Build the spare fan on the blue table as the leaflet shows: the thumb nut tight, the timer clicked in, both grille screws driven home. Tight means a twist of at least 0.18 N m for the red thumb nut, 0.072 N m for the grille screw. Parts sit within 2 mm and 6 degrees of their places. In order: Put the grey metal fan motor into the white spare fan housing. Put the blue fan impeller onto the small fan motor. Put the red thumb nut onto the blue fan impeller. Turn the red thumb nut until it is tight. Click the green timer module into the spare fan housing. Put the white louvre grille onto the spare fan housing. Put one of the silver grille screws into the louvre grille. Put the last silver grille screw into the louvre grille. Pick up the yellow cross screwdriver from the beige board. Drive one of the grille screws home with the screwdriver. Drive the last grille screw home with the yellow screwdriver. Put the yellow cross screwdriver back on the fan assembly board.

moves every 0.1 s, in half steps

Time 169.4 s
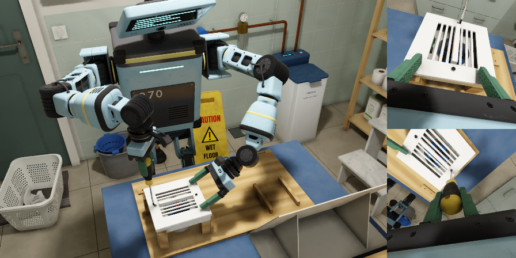C535 R463676445500600500465500406032e394631479 L497713452419552475470500596110e567635519

R504502502501616503500
R505502503499616502500
R504502502500616500500
R504502500500616500500
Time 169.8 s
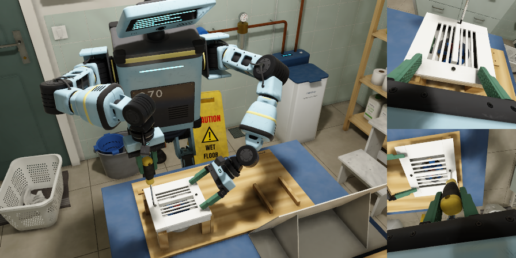C535 R464676446500600500406500467032e394629479 L497713452418552475470500596110e567635519

R505502498502616501500
R507502499502616501500e505484504
R506502496500616500500
R504502495500616500500
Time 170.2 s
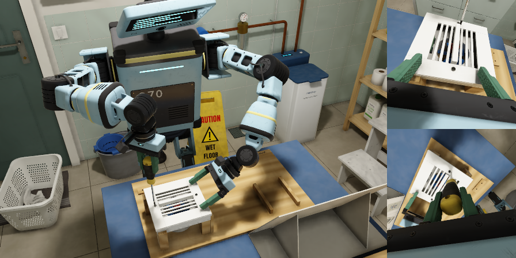C535 R465676446500600500414500551032e395626480 L497713452418552475470500596110e567635519

R504502495500616500500
R503502493500616500500
R504502491500616500500
R502502490499614502500
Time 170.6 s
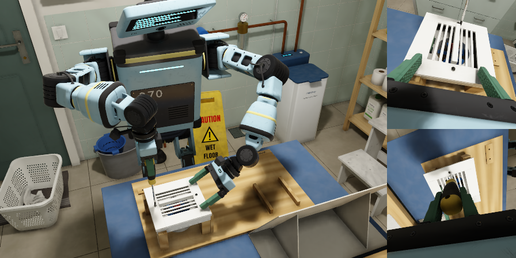C535 R466676446500600501474499596032e397624480 L497713452418552475470500596110e567635519

R502496492497582501500e504480506
R501488494
R500484496496472500500
R500492500498418499500
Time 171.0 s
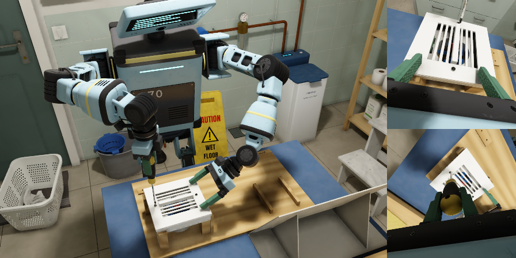C535 R466674445500600500510500599032e398621481 L497713452418552475470500596110e567635519

R498500504500390500500
R498502504500382500500
R499500502499382497500
R497502501500382500500
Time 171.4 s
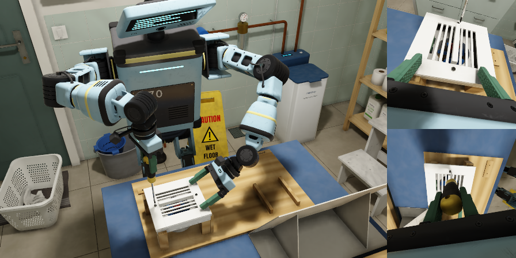C535 R466674446500600500432500573032e396625480 L497713452418552475470500596110e567635519

R495502502500382500500
R496500500500382500500
R495502497500382500500
R495502497499384497500
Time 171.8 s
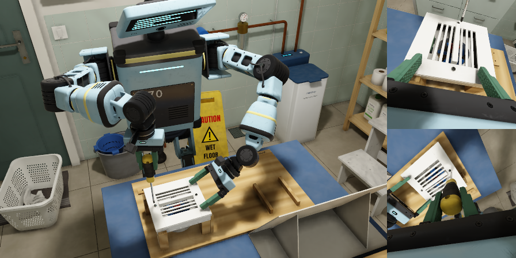C535 R465674446499600500400499493032e395628479 L497713452419552475470500596110e567634519

R496502498501384498500
R495500496500388500500e498504499
R498500495500386500500
R498500495498388499500
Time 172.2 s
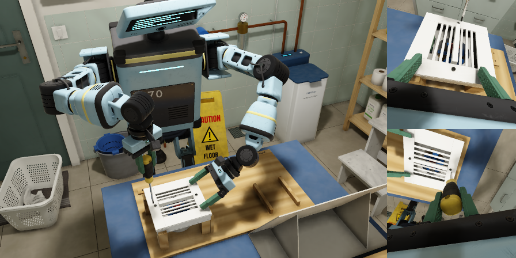C535 R464674445500600500441500419032e394630479 L497713452418552475470500596110e567635519

R500502496500388500500
R501502494500390500500
R501502494501388498500
R501500494501388498500
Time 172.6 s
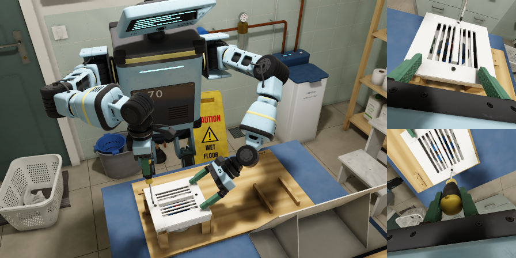C535 R464674445500600500511500401032e395632478 L497713452418552475470500596110e567635519

R503500495500388500500
R504502495500386500500
R504504495500388500500
R504510497500396500500
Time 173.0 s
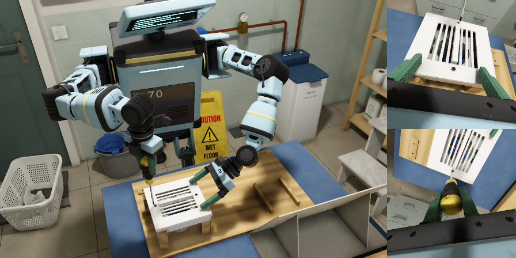C535 R464674444500600500587500451032e396634478 L497713452418552475470500596110e567635519

R504514497500428500500e500504500
R501512498501510498500e496498500
R498504499499582497500
R497504501498612499500
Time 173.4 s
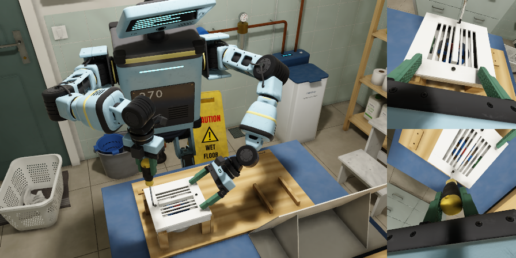C535 R464676444499600500588501452032e396634478 L497713452418552475470500596110e567635519

R498504499500618500500
R499504502500616500500
R499504502500616500500
R498504504500616500500
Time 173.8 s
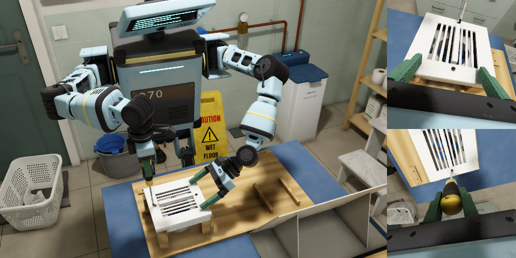C535 R464676444500600500530500405032e394633478 L497713452418552475470500596110e567635519

R501504503502616501500e496488503
R503504504502616501500
R503504504502614501500
R504504502500616500500
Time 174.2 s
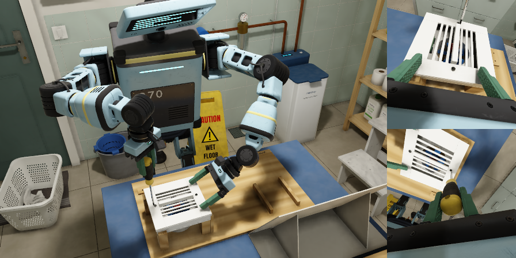C535 R464676446500600500437500422032e394631479 L497713452418552475470500596110e567635519

R504504500502616501500
R506504501502614501500
R506504501500616500500
R507504499500616500500e505484504
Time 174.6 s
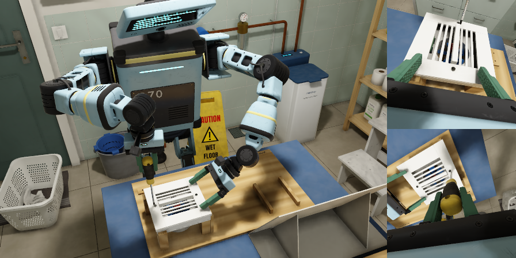C535 R465676446500600500400500498032e394629479 L497713452418552475470500596110e567635519

R506504496502618501500
R506504496502616501500
R504504495500614500500
R505504494500616500500
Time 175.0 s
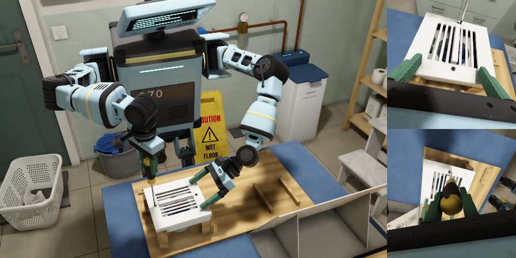C535 R465676446499600500427499568032e396626480 L497713452418552475470500596110e567635519

R503504493500616500500
R503504493500616500500
R502504492498600499500e503484504
R502504492498558499500
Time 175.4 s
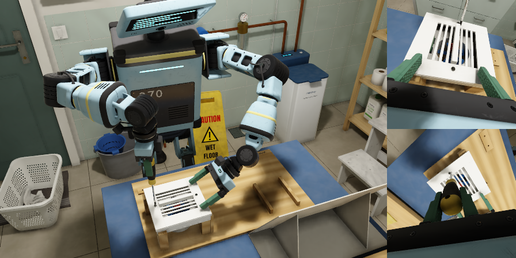C535 R466676445500600501512499599032e397624481 L497713452418552475470500596110e567635519

hold
hold
R502496492
R503488488498492499500
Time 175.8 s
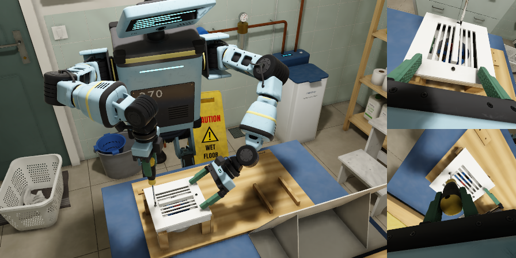C535 R466676445500600502521499598032e398623481 L497713452418552475470500596110e567635519

R504488491496450498500
R503494499496406498500
R500500500495386497500
R497500501496382498500
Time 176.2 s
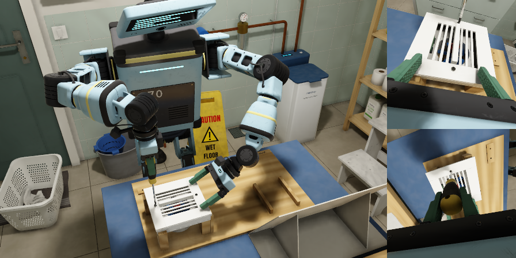C535 R466674445500600500463500593032e397625480 L497713452419552475470500596110e567634519

R495500502500384500500
R496500500500382500500
R497502501500382500500
R496502500500382500500
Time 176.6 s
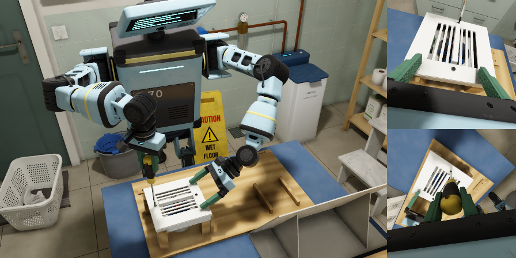C535 R465674445500600500405500530032e396628479 L497713452419552475470500596110e567634519

R496502498500382500500
R496502498500384500500
R495502496500386500500
R495502496501386498500e496504498
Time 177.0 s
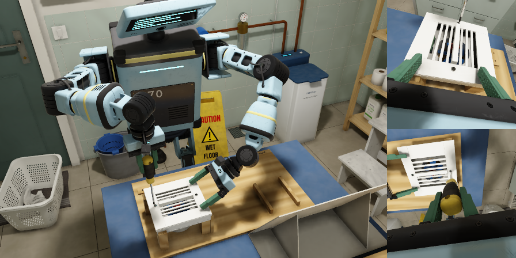C535 R465674445500600500411499455032e395630479 L497713452419552475470500596110e567634519

R498502495501388498500
R498500495500390500500
R500506496500414500500
R500514496500448500500
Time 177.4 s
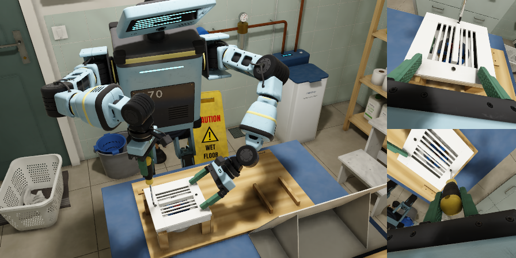C535 R464674444500600500478500403032e395632478 L497713452419552475470500596110e567634519

R501516498500508500500
R502518501500568500500
R502518501500598500500
R504518502502606501500
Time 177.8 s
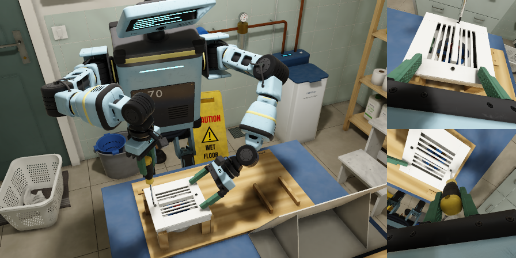C535 R464674445500600500446499416032e395631479 L497713453419552475470500596110e567635519

R504518500502606501500
R504518500500606500500e499492502
R504518497500608500500
R504518495500604500500
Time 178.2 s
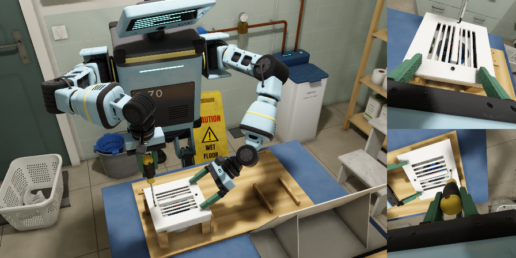C535 R465674446500600500405500469032e395629479 L497713453418552475470500596110e567635519

R504518495499572502500
R502518496499530502500
hold
hold
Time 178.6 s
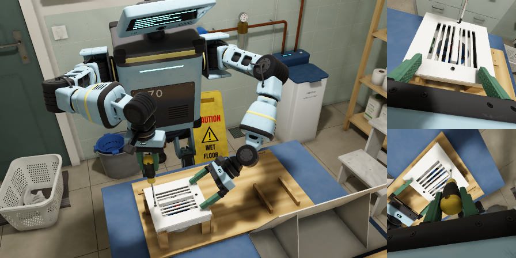C535 R465674446500600500400500510032e396628479 L497713453418552475470500596110e567635519

R501518494499552502500
R503518495499592502500
R503516495499568502500
R500516496499526502500
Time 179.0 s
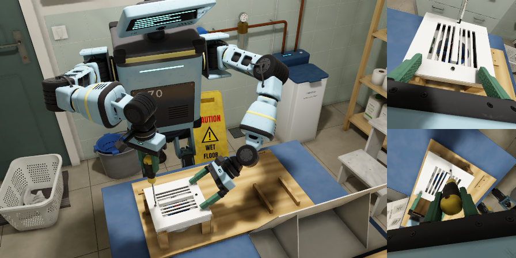C535 R466674446501600500413500550032e396628479 L497713453418552475470500596110e567635519

hold
hold
R501516494501548503500
R502516492501588503500
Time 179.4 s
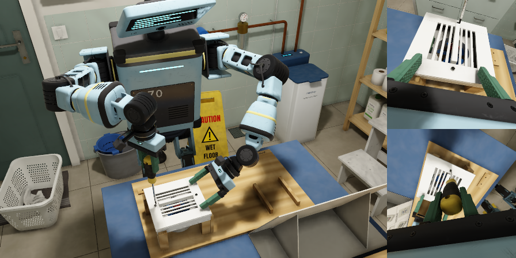C535 R466674445501600500422500562032e396627480 L497713453418552475470500596110e567635519

R501516494499566502500
R500516496499526502500
hold
hold
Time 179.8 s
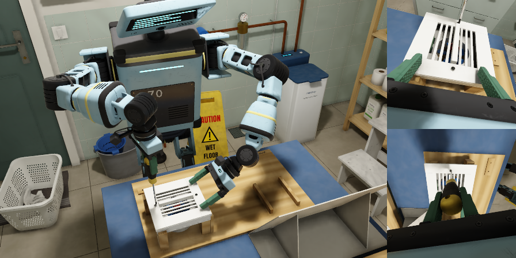C535 R466674445501600500443500582032e397627480 L497713453419552475470500596110e567635519

R498516495501528503500
R501516494501554503500e504492502
R501516494501562503500
R500516496501558503500
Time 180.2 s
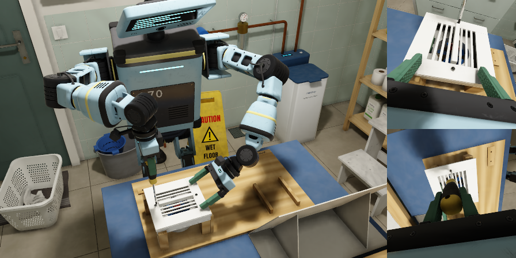C535 R467675445501600500470500595032e397625480 L497713453418552475470500596110e567635519

R498516495499538502500
R497516496
R497516496501504503500
hold
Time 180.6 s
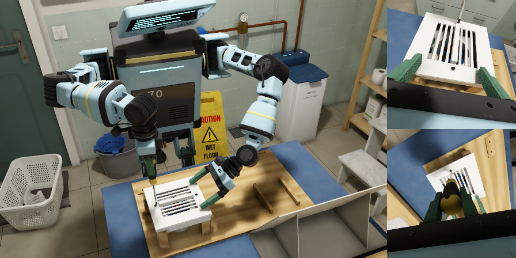C535 R467675445501600500486500599032e397624480 L497713453419552475470500596110e567635519

hold
R499508497
R499500497501494503500
R496498498499452502500
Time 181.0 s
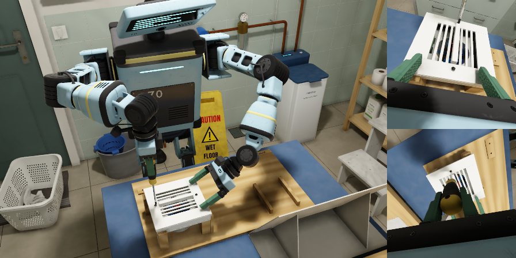C535 R466674444500600500479500598032e397624480 L497713452418552475471500596110e567635519

R497498501500408500500
R496502503500388500500
R497502501500382500500
R497502501500382500500
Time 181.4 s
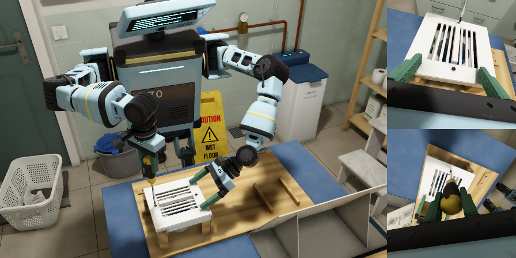C535 R466674445500600500413499549032e397627480 L497713452419552475470500596110e567634519

R496504500500382500500
R496504500498382499500
R496502498501382498500
R495502496501384498500
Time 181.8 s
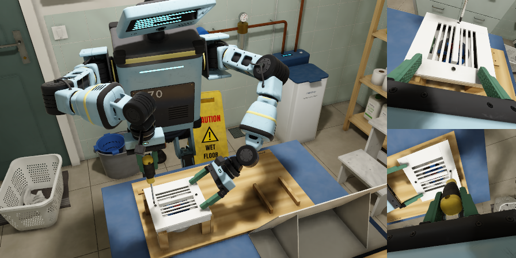C535 R465674445500600500407500464032e395630479 L497713452419552475470500596110e567634519

R495502496500388500500
R497504496500388500500e498504499
R498502495500388500500
R499502493501388498500
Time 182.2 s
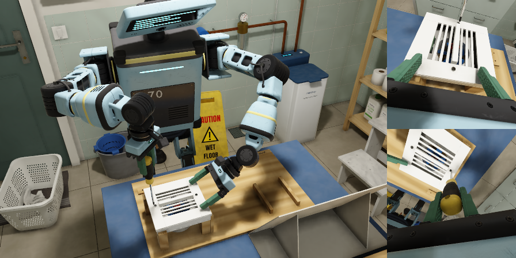C535 R464674444499600500465500406032e395631479 L497713452419552475470500596110e567634519

R501502494501388498500
R500508496500410500500
R499514497500446500500
R500516500500500500500
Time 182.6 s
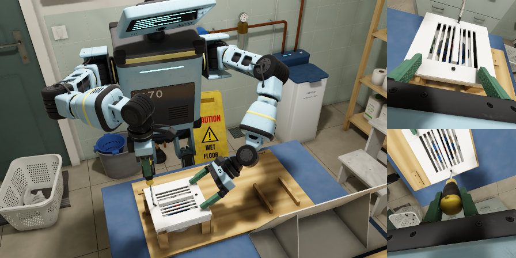C535 R464674444500600499519499402032e395633478 L497713452419552475470500596110e567634519

R500518500502556501500
R500518500502586501500
R502518501502594501500
R502518501502570501500
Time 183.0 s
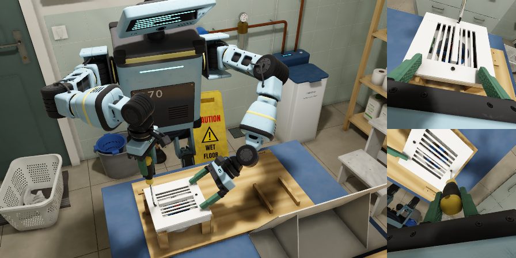C535 R464674445500600500461500408032e395632478 L497713453419552475470500596110e567635519

R501518498
R499518497500508500500
hold
hold
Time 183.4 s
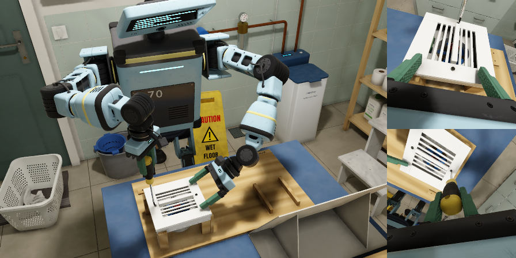C535 R464674445500600500455500411032e395632478 L497713453418552475470500596110e567635519

R502518496501530503500e502498501
R503518499501558503500e501494503
R503518499501568503500
R501518498500564500500
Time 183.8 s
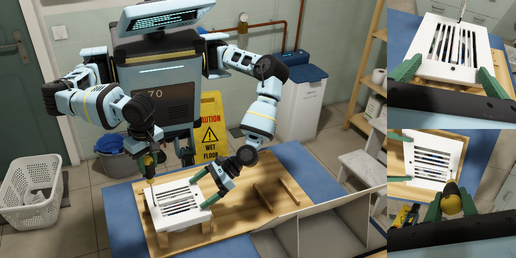C535 R465674445500600500424500435032e395631479 L497713453418552475470500596110e567635519

R501518498500542500500
R500516496
hold
hold
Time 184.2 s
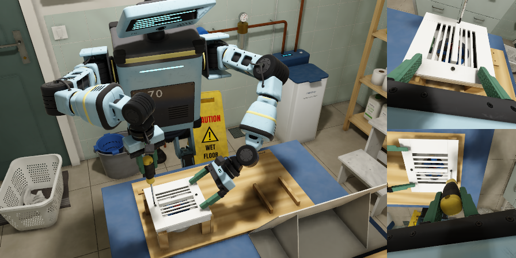C535 R465674445500600500417500444032e395630479 L497713453418552475470500596110e567635519

R502516496499536502500
R504516497499570502500
R504516497499582502500
R502516496500578500500
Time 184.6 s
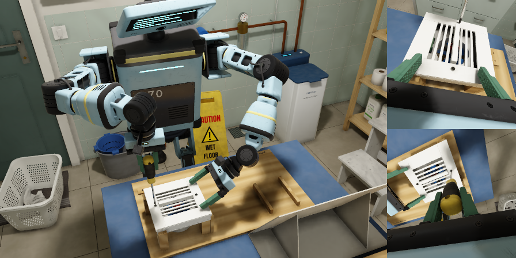C535 R465674446500600500401500487032e396630479 L497713453418552475470500596110e567635519

R500516496500550500500
hold
hold
hold
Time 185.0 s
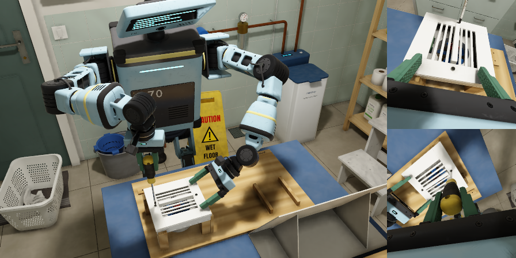C535 R465674446501600500400501501032e395629479 L497713453419552475470500596110e567635519

R502516496501548503500
R504516495501588503500
R502516496501566503500
hold
